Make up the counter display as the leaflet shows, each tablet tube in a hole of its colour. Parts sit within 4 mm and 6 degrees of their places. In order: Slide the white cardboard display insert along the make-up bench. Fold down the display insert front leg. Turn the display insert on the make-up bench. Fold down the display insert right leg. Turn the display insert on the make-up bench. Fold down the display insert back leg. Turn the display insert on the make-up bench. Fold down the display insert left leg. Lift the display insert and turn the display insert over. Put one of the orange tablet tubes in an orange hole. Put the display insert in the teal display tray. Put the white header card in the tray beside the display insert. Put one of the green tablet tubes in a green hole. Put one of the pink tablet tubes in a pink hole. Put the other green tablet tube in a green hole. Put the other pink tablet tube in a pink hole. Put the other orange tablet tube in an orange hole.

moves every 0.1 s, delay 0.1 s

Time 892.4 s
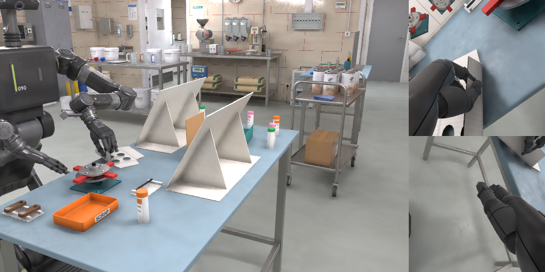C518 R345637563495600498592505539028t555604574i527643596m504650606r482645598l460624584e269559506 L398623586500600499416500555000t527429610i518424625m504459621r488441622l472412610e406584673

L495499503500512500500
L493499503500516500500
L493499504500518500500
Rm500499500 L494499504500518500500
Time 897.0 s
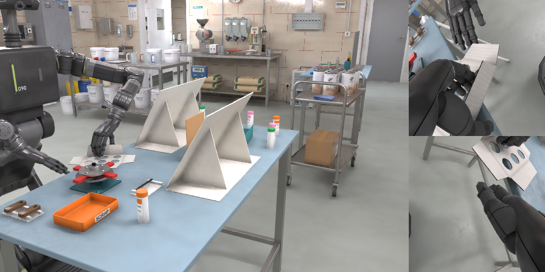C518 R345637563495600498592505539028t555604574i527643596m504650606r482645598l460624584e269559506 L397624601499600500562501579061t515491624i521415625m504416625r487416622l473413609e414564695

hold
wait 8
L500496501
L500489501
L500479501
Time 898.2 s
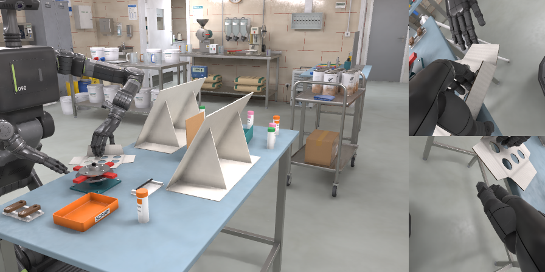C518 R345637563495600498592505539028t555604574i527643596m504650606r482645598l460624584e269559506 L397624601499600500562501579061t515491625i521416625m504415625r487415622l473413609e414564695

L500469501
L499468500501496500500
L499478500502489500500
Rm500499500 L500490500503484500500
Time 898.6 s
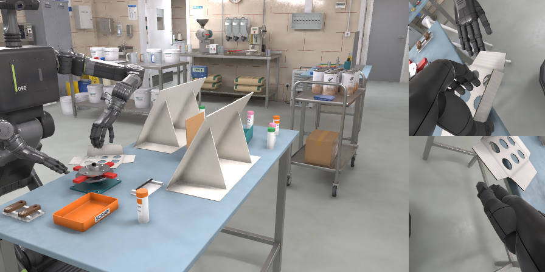C518 R345637563495600498592505539028t555604574i527643596m504650606r482645598l460624584e269559506 L397614601500600500561500580061t515491625i521416625m504415625r487415622l473413609e415560696

Rm500503496 L501496500503482500500
L501496500502481500500e501491504
L501496500502481500500
L501496500503481500500
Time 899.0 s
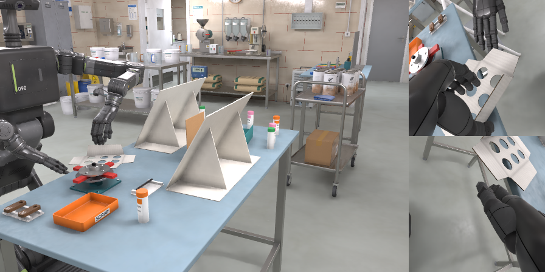C518 R345637563495600498592505539027t555604574i527643596m504649607r482645598l460624584e269559506 L397611601499600504540497592061t515491625i521416625m504415625r487415622l473413609e415557698

L502497499503481500500
L502498500503480500500
L502498500503481500500
L502497500503481500500
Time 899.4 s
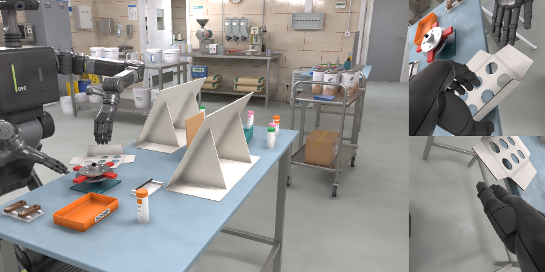C518 R345637563495600498592505539028t555604574i527643596m504650606r482645598l460624584e269559506 L398610601498600507514493599061t515491625i521416625m504415625r487415622l473413609e415555698

L503497499503481500500
L504498499503481500500
L504499499503481499500
L504499500503481499500
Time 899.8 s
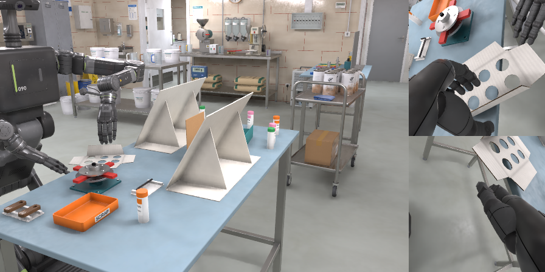C518 R345637563495600498592505539028t555604574i527643596m504650606r482645598l460624584e269559506 L399610600495599511488489599061t515491625i521416625m504415625r487415622l473413609e416555696

L504499500503481500500
L504499500502481500500
L505499499502481500500e502498489
L505499500503482500500
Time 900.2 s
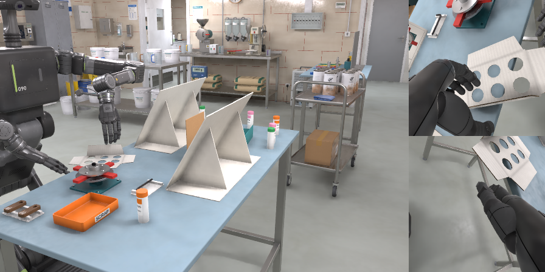C518 R345637563495600498592505539028t555604574i527643596m504650606r482645598l460624584e269559506 L401609600492599513462485591061t515491625i521416625m504415625r487415622l473413609e416556693

L504499500503486500500
L502499500502491499500
L501499500501495499500
hold
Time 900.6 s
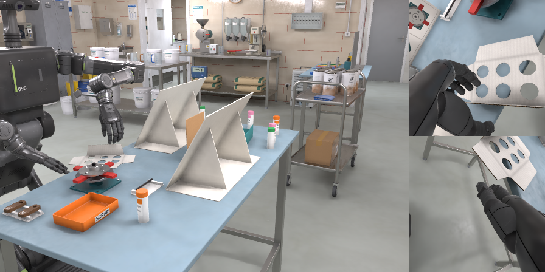C518 R345637563495600498592505539028t555604574i527643596m504650606r482645598l460624584e268559506 L402609600490598514445483581061t515491625i521416625m504415625r487415622l473413609e417555689

L500499501
hold
hold
Re497505502
Re492511504
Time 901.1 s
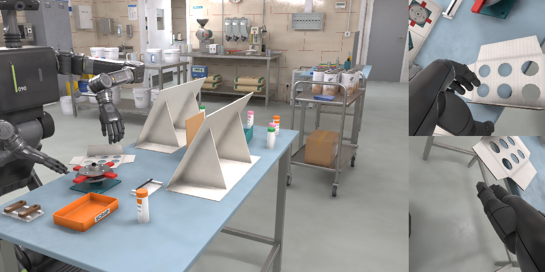C518 R345637563495600498592505539028t555604574i527643596m504650606r482645598l460624584e268559506 L403609600490598514443482580061t515491625i521416625m504415625r487415622l473413609e417555689

Re489515506
Re489516506
Re490516506
Re490517507
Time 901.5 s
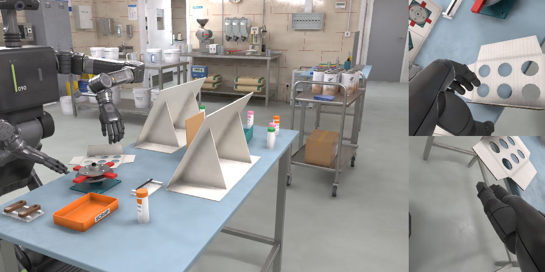C518 R345637563495600498592505539028t555604574i527643596m504650606r482645598l460624584e265564508 L403609600490598514443482580061t515491625i521416625m504415625r487415622l473413609e417555689

Re490516508
Re490517509
Re491517509
Re491518510
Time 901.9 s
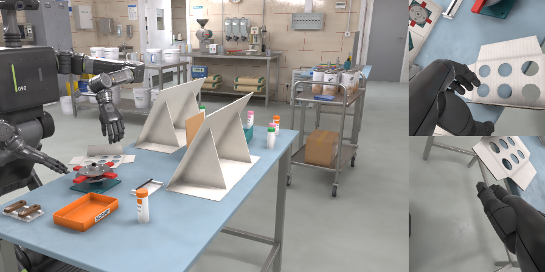C518 R345637563495600498592505539028t555604574i527643596m504650606r482645598l460624584e261571511 L403609600490598514443482580061t515491625i521416625m504415625r487415622l473413609e417555689

Re491518511
Re492518511
R498500502 L499499500500502500500
R496500506500502500500 L499500498500506500500
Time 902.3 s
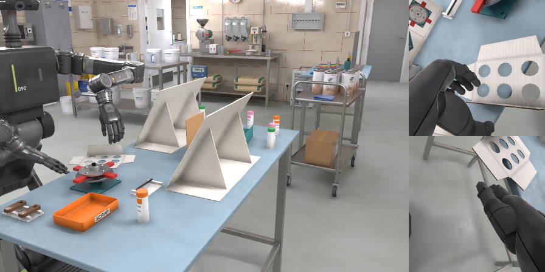C518 R345637563495600498592505539028t555604574i527643596m504650606r482645598l460624584e257578515 L403609600490598514443482581061t515491625i521416625m504415625r487415622l473413609e417555689

R493500511500504501500 L500500496499511500500
R490502516499505501500 L500501495499516500500
R489502519499506501500e495513510 L501501496500519501500
R490502521500507501500 L501502496500520501500
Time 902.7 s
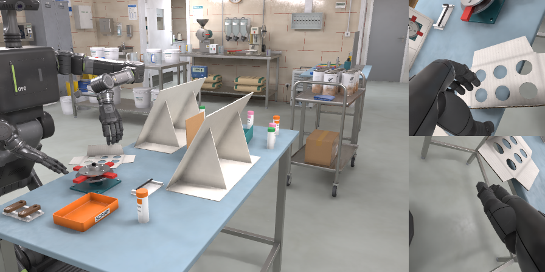C518 R342638567494600498594506534028t555604574i527643596m504650606r482645598l460624584e256581517 L402610598492598516458483589061t515491625i521416625m504415625r487415622l473413609e417555689

R493501522500507501500 L502503497499519500500
R496500523499507501500 L502505498499519500500
R500498523499507501500 L503507499500517500500
R502498523500507501500 L503511500500515500500
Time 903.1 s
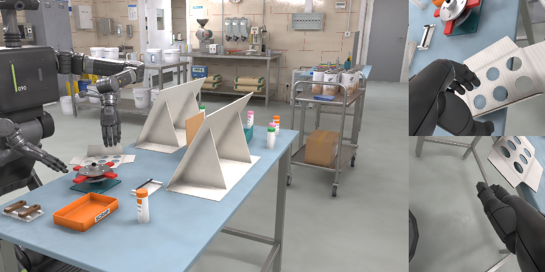C518 R339639576493600498597508524028t555604574i527643596m504650606r482645598l460624584e255588522 L403611597496598517483483597061t515491625i521416625m504415625r487415622l473413609e417555689

R504498523500507501500 L502517500500510500500
R506498522500506501500 L501522500
R509496521500505500500e528512504 L500522501
R508497516500503500500e543487480 L500518501
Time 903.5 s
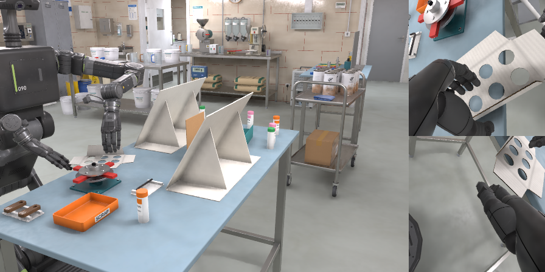C518 R342638585491600499599509515028t555604574i527643596m504650606r482645598l460624584e260598529 L404619597498598518495482598061t515491625i521416625m504415625r487415622l473413609e416558689

R505498507500502501500e539476473 L500511500
R501500500
R499500499
hold
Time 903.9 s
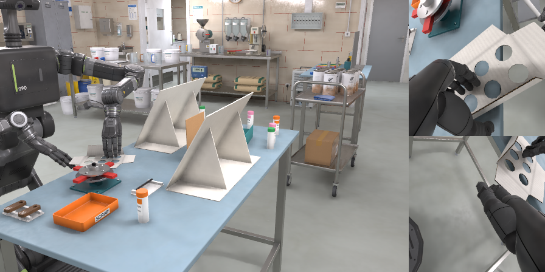C518 R344638587490600499599510512028t555604574i527643596m504650606r482645598l460624584e273593522 L404623596498598517495483598061t515491625i521416625m504415625r487415622l473413609e416560689

L499499501
L500499501500501500500
hold
L500502500
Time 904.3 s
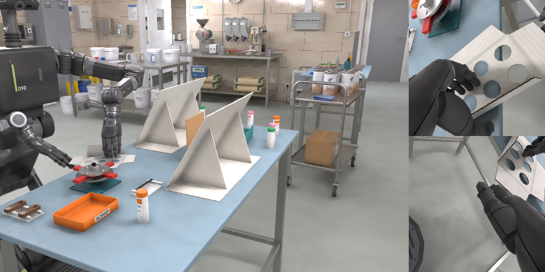C518 R343638587490600500599510512028t555604574i527643596m504650606r482645598l460624584e273593522 L404623597498598517495483598061t515491625i521416625m504415625r487415622l473413609e416560689

Rm500499500 L500506500
Rm500503496 L500509500
L500509501
hold
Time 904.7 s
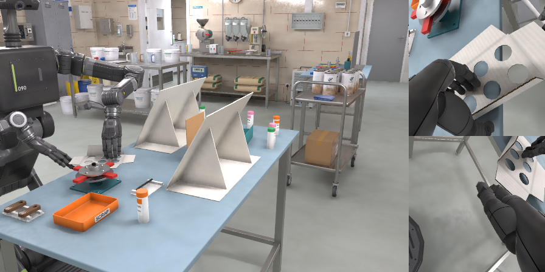C518 R343638587490600500599510512027t555604574i527643596m504648608r482645598l460624584e273593522 L404624596498599516496484599059t515491625i521418625m504416625r487415622l473413609e415561689

Li500497501
L500507503i500496501m499499501
Li500495501m499498501
hold
Li500494501
hold
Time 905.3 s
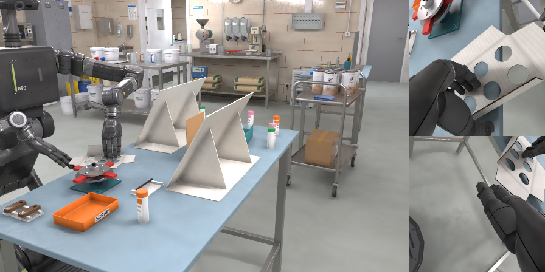C518 R343638587490600499599510512028t555604574i527643596m504650606r482645598l460624584e273593522 L404624596498599515496485599059t515491625i521418626m504416625r487415622l473413609e415562689

Li500493500
hold
Li500492500
L500507502
Li500492500m500499501
Li501491500
hold
Lm501499501
R501498499 Li501490500
R502492499499501499500
R503486498 Li500490499
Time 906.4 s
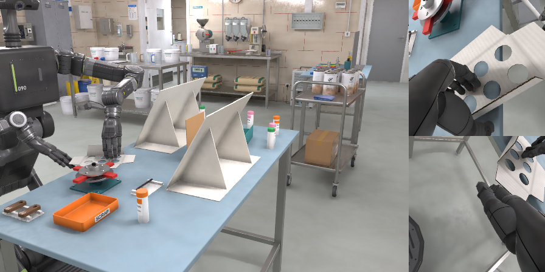C518 R343637587491600499599509512028t555604574i527643596m504650606r482645598l460624584e273593522 L404624596499599515495485599060t515491625i521417626m504415625r487415622l473413609e415561689

R504484499 Li500489499
R506485499500500499500
R508487500
R510487500
